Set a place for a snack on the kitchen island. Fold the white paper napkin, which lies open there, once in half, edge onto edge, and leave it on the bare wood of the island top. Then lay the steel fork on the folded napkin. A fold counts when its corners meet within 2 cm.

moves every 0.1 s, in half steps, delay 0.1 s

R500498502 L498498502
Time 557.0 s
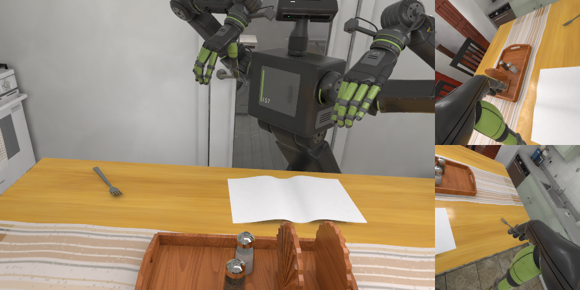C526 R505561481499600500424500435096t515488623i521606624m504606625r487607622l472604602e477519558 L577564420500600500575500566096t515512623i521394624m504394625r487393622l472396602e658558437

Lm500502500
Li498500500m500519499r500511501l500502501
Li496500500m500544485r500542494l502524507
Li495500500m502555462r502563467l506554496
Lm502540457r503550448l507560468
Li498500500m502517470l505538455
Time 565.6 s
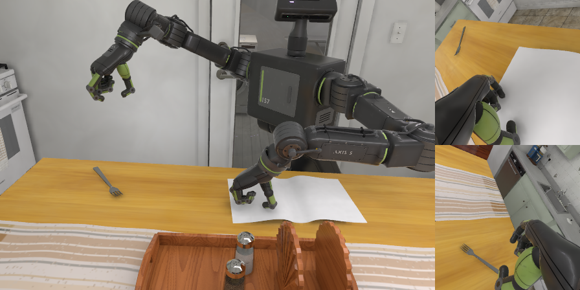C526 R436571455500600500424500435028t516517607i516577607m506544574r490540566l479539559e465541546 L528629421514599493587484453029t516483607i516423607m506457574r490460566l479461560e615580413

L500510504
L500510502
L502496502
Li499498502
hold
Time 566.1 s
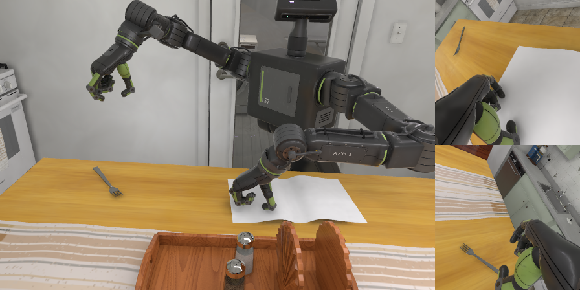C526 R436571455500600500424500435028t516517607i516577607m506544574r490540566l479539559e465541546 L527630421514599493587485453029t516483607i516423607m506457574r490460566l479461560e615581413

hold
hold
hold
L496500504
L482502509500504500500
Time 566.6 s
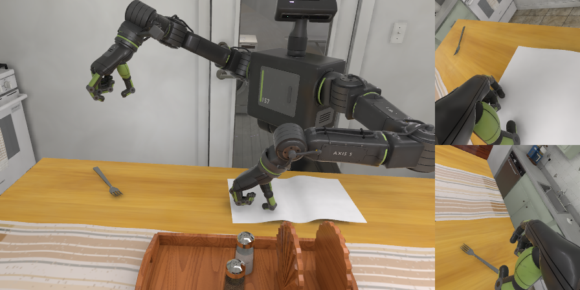C526 R436571455500600500424500435028t516517607i516577607m506544574r490540566l479539559e465541546 L528630421514599493587484453029t516483607i516423607m506457574r490460566l479461560e615580413

L467502516500510500500
L449504524498514500500
L435504531498516500500
L428506535498516498500
L428508535500518498500i499497502
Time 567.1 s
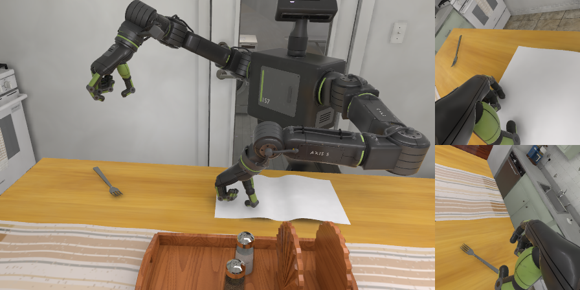C526 R436571455500600500424500435028t516517607i516577607m506544574r490540566l479539559e465541546 L515630426512599491581485444028t516483607i516425606m506457574r490460566l479461560e604582413

L426508537500520498500i499496503
L426510539498518500500i499494503
L426510541498518498500
L428512541498518498500i498492504
L428512543498520498500i498491504
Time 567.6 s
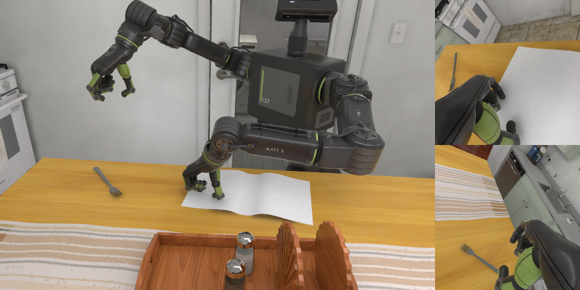C526 R436571455500600500424499435028t516517607i516577607m506544574r490540566l479539559e465541546 L496630436511599490571485431027t516483607i517427606m506457574r490460566l479461560e582584415

L428512543496520498500
L432512541496518498500i498490504
L440512537496514498500i498489504
L455512530496512498500i498489504
L469512521496508498500i498489504
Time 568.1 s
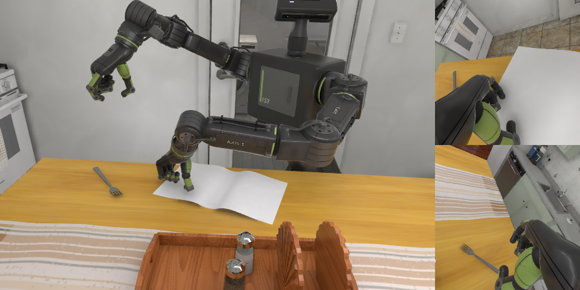C526 R436571455500600500424499435028t516517607i516577607m506544574r490540566l479539559e465541546 L478630445508599488559486421028t516483607i516425606m506457574r490460566l479461560e561584424

L487512513i498489504
L496512506i498489504
Li498489504
hold
hold
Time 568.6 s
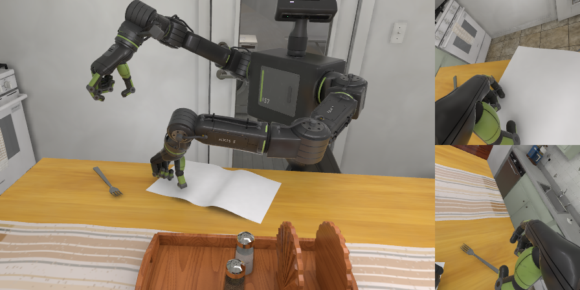C526 R436571455500600500424500435028t516517607i516577607m506544574r490540566l479539559e465541546 L475630447508599488557486419029t516483607i516423607m506457574r490460566l479461560e556584427

hold
L502496502
L502478504
L501470524492500494500
L502466548488500491500i500503499
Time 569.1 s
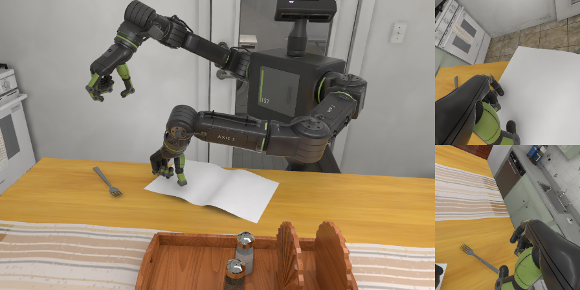C526 R435572455500600500424500435028t516517607i516577607m506544574r490540566l479539559e465541546 L475628448509599487557484420034t516483607i514414611m506457574r490460566l479461560e556583427

L505476576481498485500i501508498
L506488592475498481500i501508497e450462540
L504494598471498481500i501505498
L502496598471498481500
L502504592475498481500
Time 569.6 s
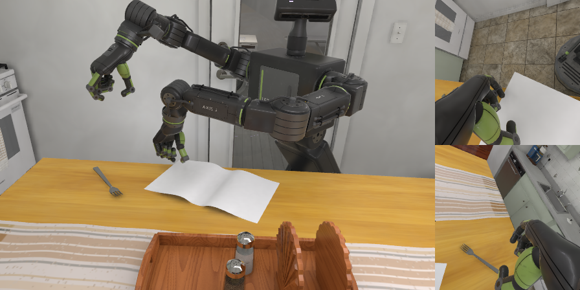C526 R436571456500600500424500435028t516517607i516577607m506544574r490540566l479539559e465541546 L476623469524592467554460426029t516483607i516422608m506457574r490460566l479461560e546574436

L502512582479498483500
L502524550488498491500
L505532520
L504522500
L504508498
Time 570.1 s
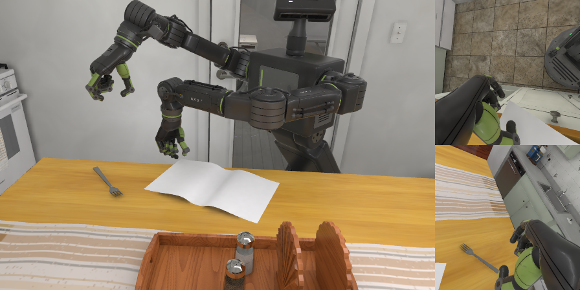C526 R435571456500600500424500435028t516517607i516577607m506544574r490540566l479539559e465541546 L476629483533584456550445433029t516483607i516422608m506457574r490460566l479461560e535573449

hold
hold
hold
hold
L504496498
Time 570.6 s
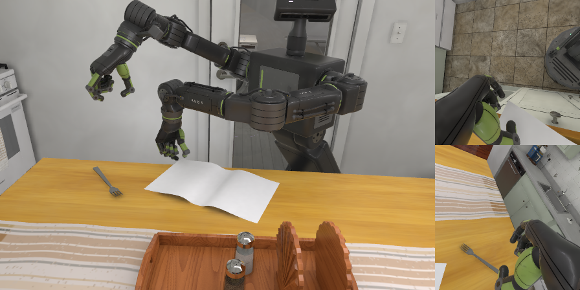C526 R435571456500600500424500435028t516517607i516577607m506544574r490540566l479539559e465541546 L476629483533584457550446433029t516483607i516422608m506457574r490460566l479461560e535574449

L506496496
hold
hold
hold
L506510502500504502500
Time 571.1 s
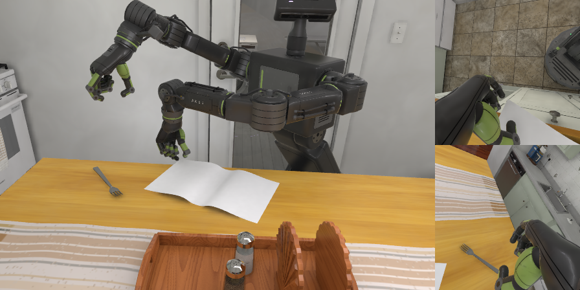C526 R436571456500600500424500435028t516517607i516577607m506544574r490540566l479539559e465541546 L477629482533584457550446433029t516483607i516422608m506457574r490460566l479461560e536574448

L510518502502506504500
L514514491e511506483
L517502481e511496481
L519496475
L521492477
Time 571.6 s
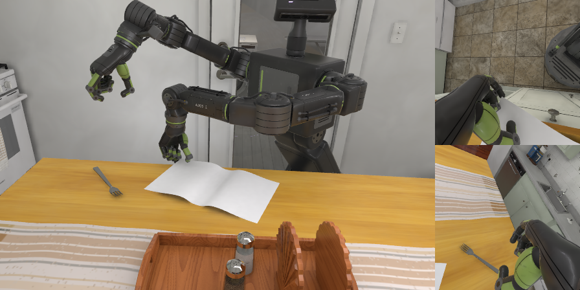C526 R436571456500600500424500435028t516517607i516577607m506544574r490540566l479539559e465541546 L479632480530585457549447431029t516483607i516422608m506457574r490460566l479461560e538575445

L519488479
L515484483t500497500i500503500
L510482490t500497499i500502499
L504480496t501496500i501504500
L502482498t500499500i500501500
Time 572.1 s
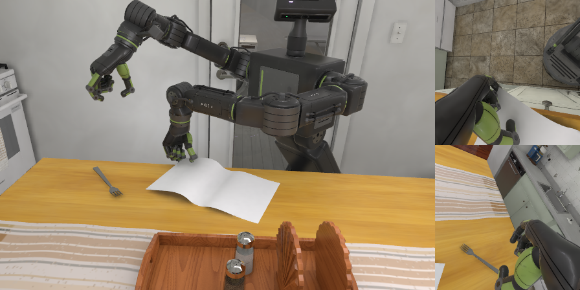C526 R436571455500600500424500435028t516517607i516577607m506544574r490540566l479539559e465541546 L482629475530585457549447431026t516481606i516424607m506457574r490460566l479461560e542574440

L502484498t500497499i500504499m500500498r500500498l500500498
L502488498t501497500i501505500m501500500r499500500l501500500
L502490500m500500501r500500501l500500501
L500492502i501504501m500500501r500500501l500500501
L500494504t501492500i500504501
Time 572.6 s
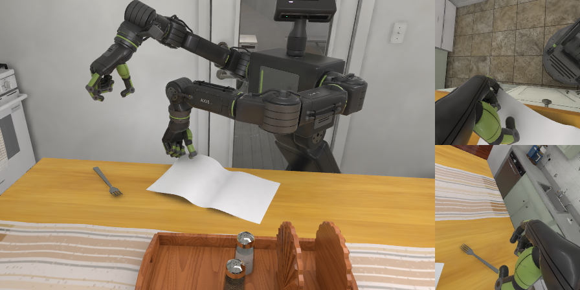C526 R436571455500600500424500435028t516517607i516577607m506544574r490540566l479539559e465541546 L482625475530585457549447431019t517477607i517430607m506457574r490460566l479461560e542572440

L500496504t500497500i500505500
L500496502t500492500i500505500
L498496502t500494500i500505500
L498496504t500499500i500505500
L496498506t500500499i500505500
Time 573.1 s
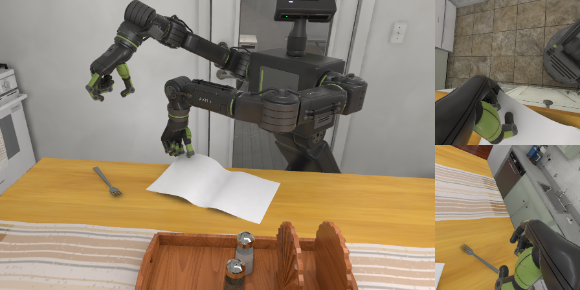C526 R436571456500600500424500435028t516517607i516577607m506544574r490540566l479539559e465541546 L481625476531585457549447431006t517468607i518437608m506457574r490460566l478461560e541572441

L496500506t500499500i500505500
L498500506t500497500i500505500
Lt501496500i501506500
Lt501496500i501506500
Li501506499
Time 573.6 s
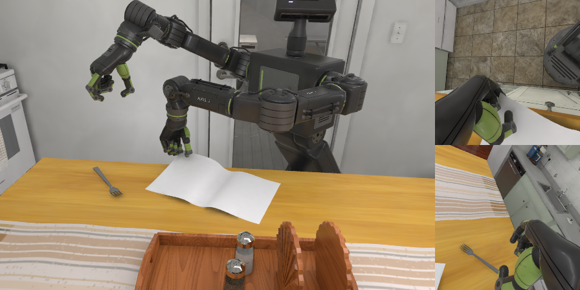C526 R436571456500600500424500435028t516517607i516577607m506544574r490540566l479539559e465541546 L480625477531585457549447431000t518466607i519445609m506457574r490460566l478461560e540572443

Lt500497500i501505499
Lt500497499i501505498
L504494498498500502500t499496500
L508484494498494510500t499495499
L511472487499490520500t500497498
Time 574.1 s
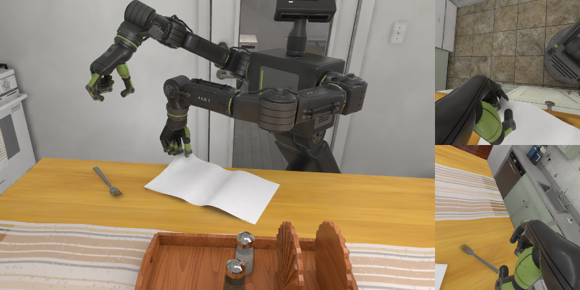C526 R435571456500600500424500435028t516517607i516577607m506544574r490540566l479539559e465541546 L480624477530585456550447432000t518463607i520450608m506457574r490460566l478461560e540571442

L515462483497486528500t501494496i501507495m500500497r500500497l500500498
L517458481495484530500t501491495i501509494l501500497e542472460
L517458481495484530500t501491495m500500497r500500497e544474462
L517458479497484530500m500500497r500500497l501499497e546476464
L517462481497484530500m500500497r500500497
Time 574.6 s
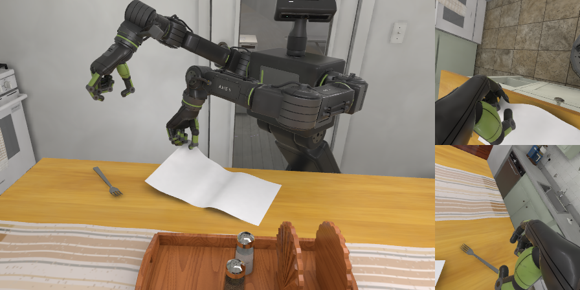C526 R436571455500600500424500435028t516517607i516577607m506544574r490540566l479539559e465541546 L483615472513589456571461442000t518462607i520450608m506456571r490460563l479461557e550566432

L517460479497484530500m500500497r500500497l500500498
L517460479497482530500m500500497r500500497l500500498
L519460477497480528500m500500497l500500498
L519464477499480528500m500500497r500499497l500499498
L517464477501478528500m500500497l500499498
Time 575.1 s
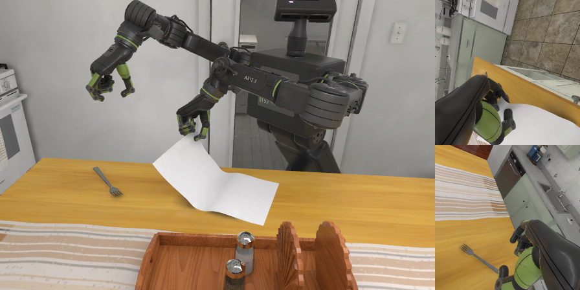C526 R436571455500600500424500435028t516517607i516577607m506544574r490540566l479539559e465541546 L486604466496589455588482456000t518462607i520451607m506456566r490460559l479460553e562561424

L519464477501478526500m500499498
L519464475501478526500r499499499l500499499
L519468475501478526500m500499499
L519470477501480526500r500499499
L515474481501482522500r500498499
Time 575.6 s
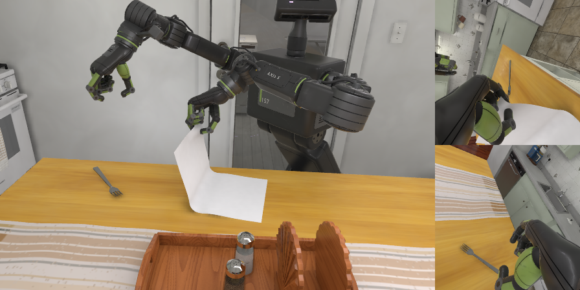C526 R436571455500600500424500435028t516517607i516577607m506544574r490540566l479539559e465541546 L491596459483587454597506475000t518462607i520451607m506455563r490458557l478458551e573561419

L511482485501488514500
L506490494500494506500
hold
hold
L502500502498500500500
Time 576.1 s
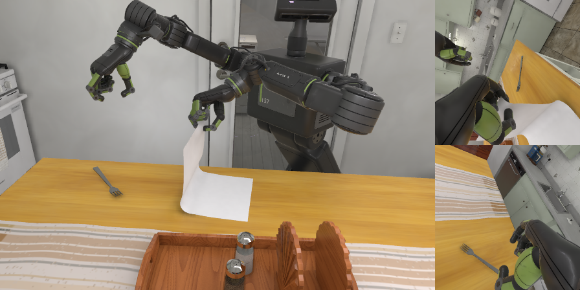C526 R436571455500600500424500435028t516517607i516577607m506544574r490540566l479539559e465541546 L492592456478585453597515483000t518462607i520451607m506455563r490457556l478458551e577561418

hold
L502498502
hold
L510500500502496504500
L524508497506488508500
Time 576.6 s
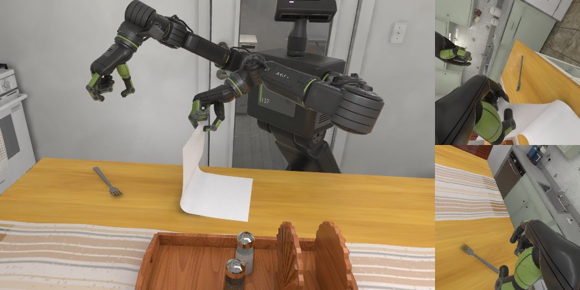C526 R436571455500600500424500435028t516517607i516577607m506544574r490540566l479539559e465541546 L492592456478585452597515483000t518462607i520451607m506455563r490457556l478458551e577561418

L538516494511480512500e527516487
L546522492513476513500e531520487
L548530492516476509500e532522489
L548536492520476499500
L546540492522478489500
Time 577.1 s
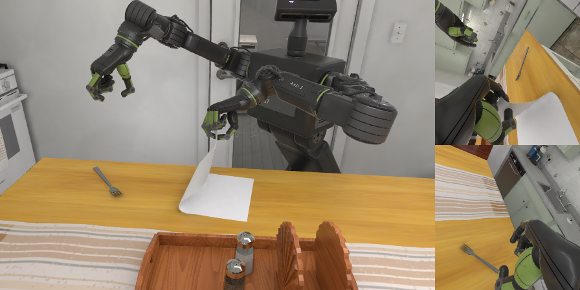C526 R436571455500600500424500435028t516517607i516577607m506544574r490540566l479539559e465541546 L503599454479588458597525504000t519462607i520451607m506455563r490457556l478458551e584565415

L544544492521480483500
L542546492523480483500
L540546494523480483500
L536542496521482485500
L530534497517484487500
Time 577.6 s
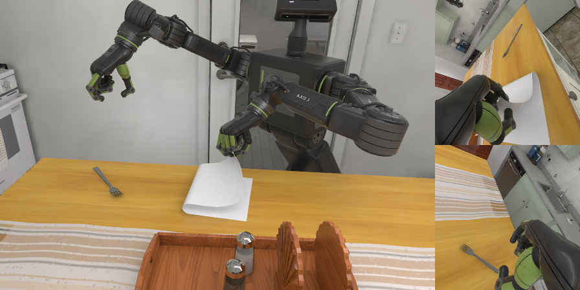C526 R436571455500600500424500435028t516517607i516577607m506544574r490540566l479539559e465541546 L515612452499597476596508526000t519462606i520451607m506455563r490457556l478458551e590571413

L520524499512490491500
hold
hold
hold
hold
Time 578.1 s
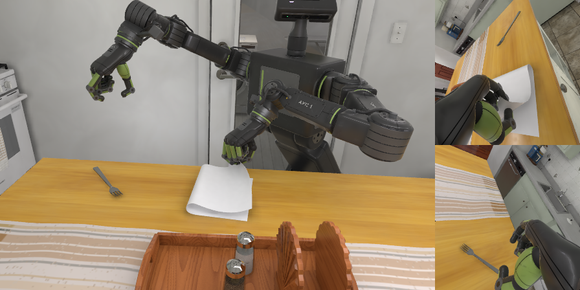C526 R436571455500600500424500435028t516517607i516577607m506544574r490540566l479539559e465541546 L518617452504598483595501532000t519462606i520451607m506455563r490457556l478458551e593574413

hold
hold
L500498504
hold
hold
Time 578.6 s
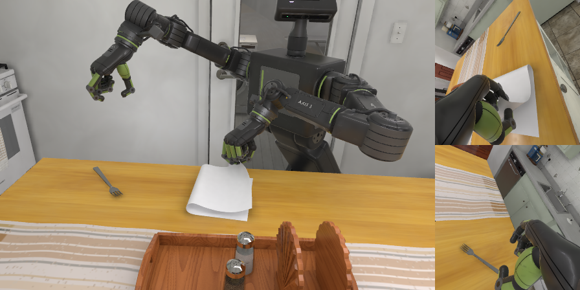C526 R436571455500600500424500435028t516517607i516577607m506544574r490540566l479539559e465541546 L518616452504598483595501532000t519462606i520451607m506455563r490457556l478458551e593574413

L500498502
hold
L506500504500498496500t499495497i500503497m500501502r500501502l500501501
L512504505502498494500t499499499i499497499m500501506r500501504l501502505
L514502507504498492500t498513500i497481500m500503509r500504507
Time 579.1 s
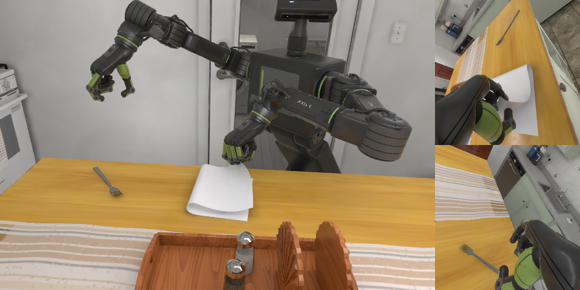C526 R436571455500600500424500435028t516517607i516577607m506544574r490540566l479539559e465541546 L519617452506598483595499533000t519462606i520450607m506456564r490457557l478459552e592574413

L518498507504498490500t499506501i499491500m500500506r500502507l501501506
L518488507502498490500t499513500i498484500m500500503r500501505
L518480507502498490500t498512500i498485500m500499503r500499503l500501502
L510466504t498512501r500500502l500500502
L498456496502500498500t499507500l500500501
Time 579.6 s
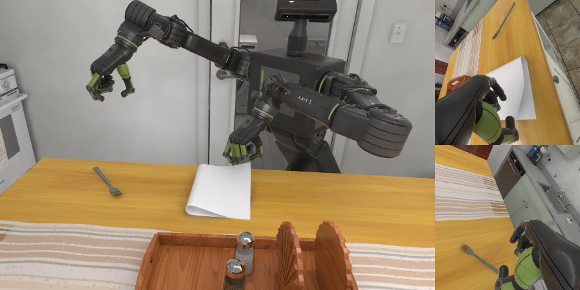C526 R436571455500600500424500435028t516517607i516577607m506544574r490540566l479539559e465541546 L524614454515598486594491534022t516478606i517426608m506457573r490460565l479461559e592572413

L479458483502506502500m500500501
L463466470504512504500e510486502
L456482464506520506500e518500499
L456494464508526508500
L458504466510530508500
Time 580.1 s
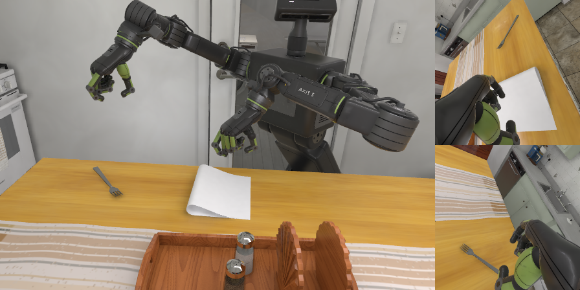C526 R436571455500600500424500435028t516517607i516577607m506544574r490540566l479539559e465541546 L516607447511599489597492523028t516483606i516422608m506457574r490460566l478461560e594568413

L458504466510532508500
L457512470510532510500
L457522478510530510500
L461532486508530510500
L466536494508528510500
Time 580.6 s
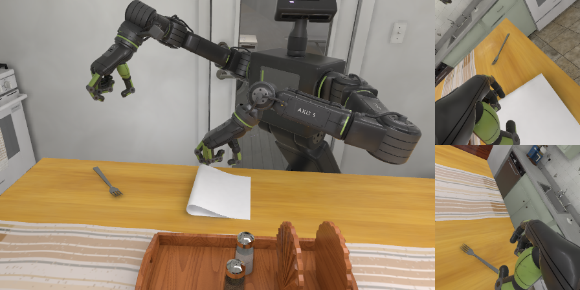C526 R436571455500600500424500435028t516517607i516577607m506544574r490540566l479539559e465541546 L504611439502600497600498494029t516483606i516422608m506457574r490460566l478461560e597575412

L474534501504516506500
L482530505502506502500
L490516504
L498504504
hold
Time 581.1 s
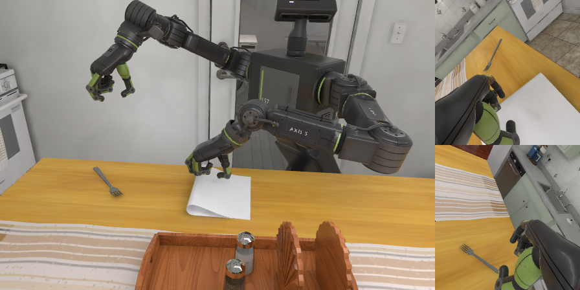C526 R436571455500600500424500435028t516517607i516577607m506544574r490540566l479539559e465541546 L498619438498600501599502483029t516483606i516422608m506457574r490460566l478461560e595581413

hold
L506514502500496502500
L510530502500492502500
L512540501500490500500
L508542502500492500500
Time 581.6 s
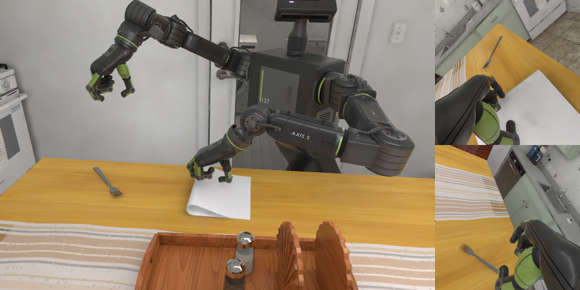C526 R436571455500600500424500435028t516517607i516577607m506544574r490540566l479539559e465541546 L499623438498600500599503487029t516483606i516422608m506457574r490460566l478461560e596583413

L504536502
L502528502498498500500e504504500
L502514502
hold
hold
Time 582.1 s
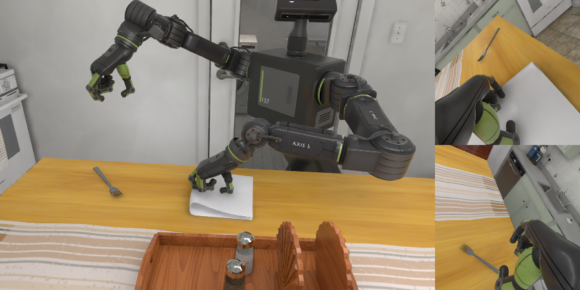C526 R436571455500600500424500435028t516517607i516577607m506544574r490540566l479539559e465541546 L500631438498600500600502490029t516483606i516422608m506457574r490460566l478461560e598585413

hold
R496516504496502496500t500501500i500498501 L500476502
R488538505490502492500t501506499i500495500 L504452502
R480560507485504489500 L514428499
R474574509481506485500i501495500 L528418495500502500500
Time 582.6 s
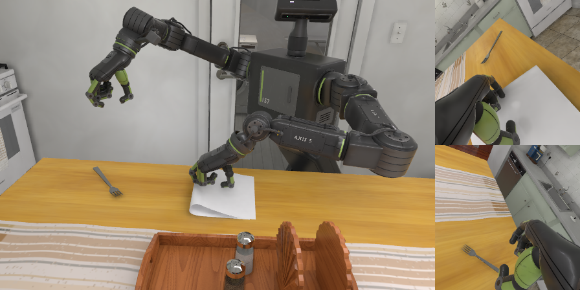C526 R434577455503600495423499436024t517520607i516574608m506544574r490540566l479539559e463543548 L501624438497600500600502490029t516483606i516422608m506457574r490460566l478461560e598583413

R474584509477506483500i501495500 L550418490500506500500
R474586507477506483500 L569430487500510498500
R474586507477506485500t500497500i500499500 L583444482500512498500
R472588507479506485500t500503499i501494498m500500499r500500499l500500499 L593454480500512498500
R474582505483504489500t500503500i500499500m501500500r499500500l501500500 L593458480500512498500
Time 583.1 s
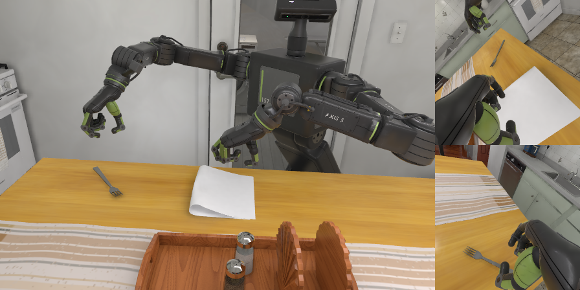C526 R427600456517595475419499441019t517522606i517569607m506544574r490540566l479539559e455559558 L517606434497600500599502483029t516483606i516422608m506457574r490460566l478461560e611576413

R476576505490502492500t500506499i501494498m500500499r500500499l500500499 L595460480502512498500
R484558503t500501501i499502501m500500501r500500501l500500501 L593460478502512498500
R490536502 L593460478500512498500
R496516502 L593460480500512498500
L593460480500512498500
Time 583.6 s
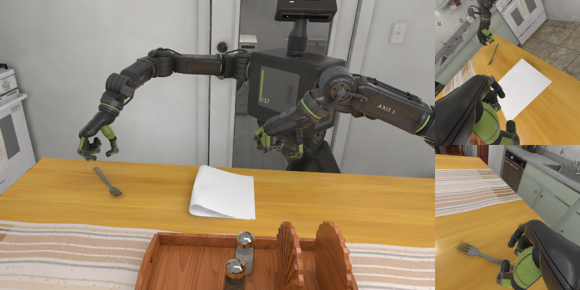C526 R423616456521593469419499442014t517526606i517567607m506543574r490540567l479539560e453570560 L543595428498600500596502472029t516483606i516422608m506457574r490460566l478461560e634574419

L591460478500512498500
Rr500500499 L591460478500512496500
L589460480502510496500
L579464482502510498500
L561472485500508498500
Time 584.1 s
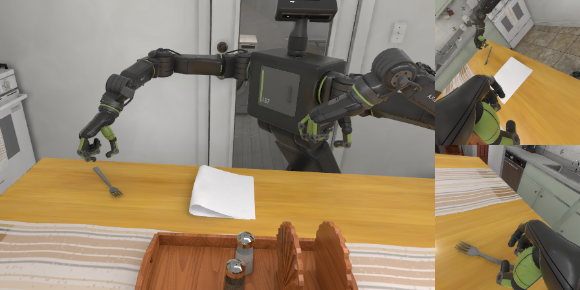C526 R423616456521593469419499442015t517526607i517568608m506544574r490540566l479539560e453570560 L567585423499600500593501462029t516483606i516422608m506457574r490460566l478461560e650572428

L542480492500506498500
L520490497
L506496500
L500498502
hold
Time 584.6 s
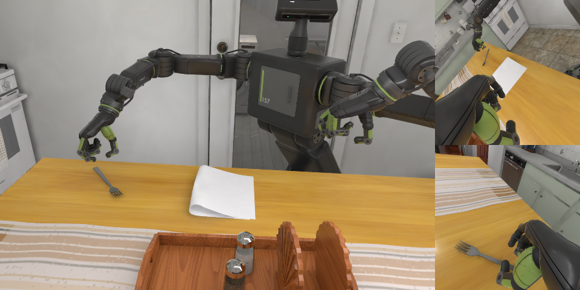C526 R423616456521593469419499442015t517526607i517568608m506544574r490540566l479539560e453570560 L575582421500600501591501459029t516483606i516422608m506457574r490460566l478461560e654572432

hold
hold
hold
R500496506
hold
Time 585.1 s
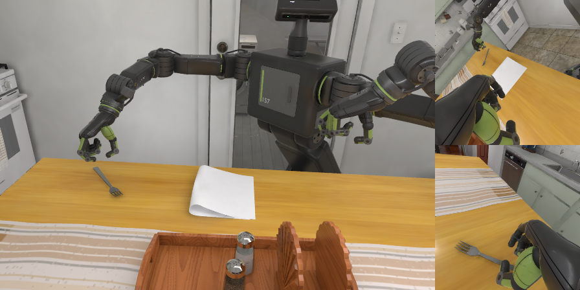C526 R423616456521593469419499442015t517526607i517568608m506544574r490540566l479539560e453570560 L575582421500600501591500459029t516483606i516422608m506457574r490460566l478461560e654572432

hold
hold
R506508492498502500500
R511522479
R517536473500502498500
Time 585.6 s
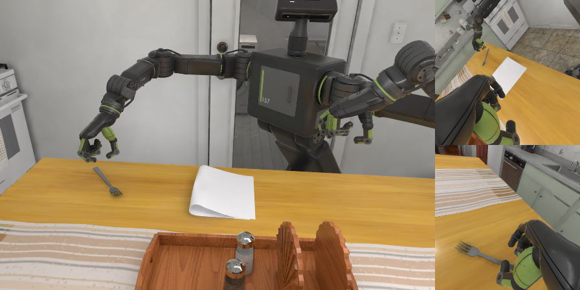C526 R424618455520593468418498442015t517526607i517568608m506544574r490540566l479539560e453570560 L575582421500600501591500459029t516483606i516422608m506457574r490460566l478461560e654572432

R517542473
R511538481
R506530494
R502514500
R500504504
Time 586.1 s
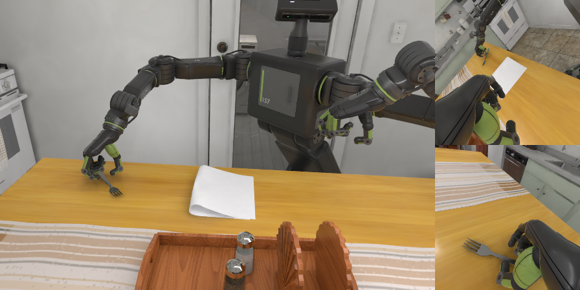C526 R426627450521593469418499443015t517526607i517568608m506544575r490540566l479539560e454575554 L575582420500600501591500459029t516483606i516422608m506457574r490460566l478461560e654572432

hold
hold
hold
R500502502
R500506502
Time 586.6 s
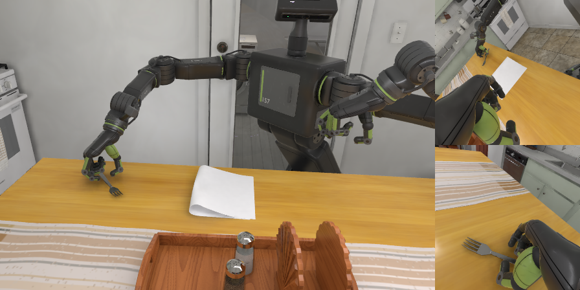C526 R426628450521593469418499443015t517526607i517568608m506544574r490540566l479539560e454575554 L575582421500600501591500459029t516483606i516422608m506457574r490460566l478461560e654572432

R500510502
R500510502
R500510502
R500508504
R502508504
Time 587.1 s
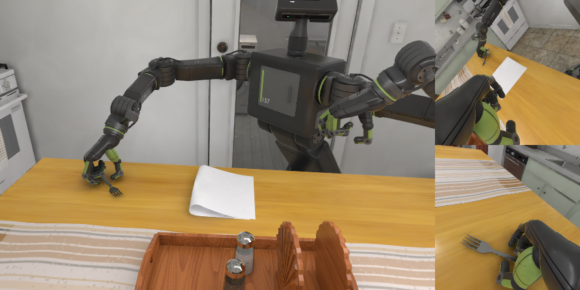C526 R426631450521593469418499443015t517526607i517568608m506544574r490540566l479539560e454577553 L575582421500600501591500459029t516483606i516422608m506457574r490460566l478461560e654572432

R500510504
R500512502
R500498502
hold
hold
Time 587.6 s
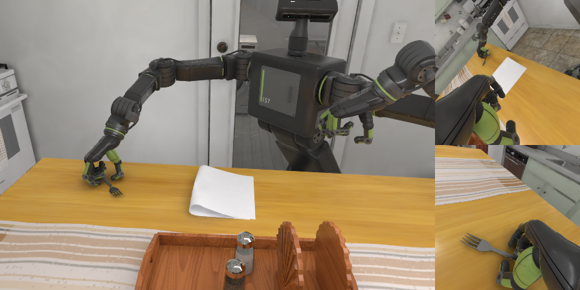C526 R426631450521593469418499443015t517526606i517568608m506544574r490540566l479539560e454577553 L575582421500600501591500459029t516483606i516422608m506457574r490460566l478461560e654572432

hold
hold
hold
Rt500502500
R502500502i500498499m500500499l500500499
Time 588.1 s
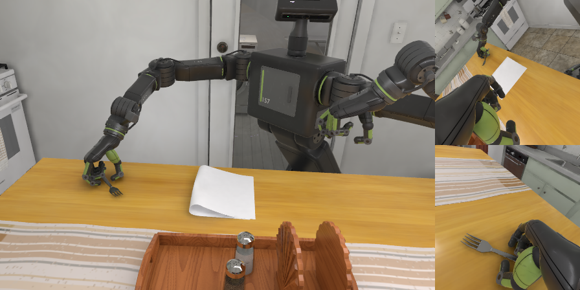C526 R426631450521593469418499443015t517526606i517568608m506544574r490540566l479539560e454577553 L575582421500600501591500459029t516483606i516422608m506457574r490460566l478461560e654572432

Rt500505498i501495498m500500497r500500497l501500497
R502502500t500506498i501494498
Ri501495499m500500497r500500497l501501497
R500502502t500504500m500500497r500500497l501500497
R500502502t500501501m500500497r500500497l500500498
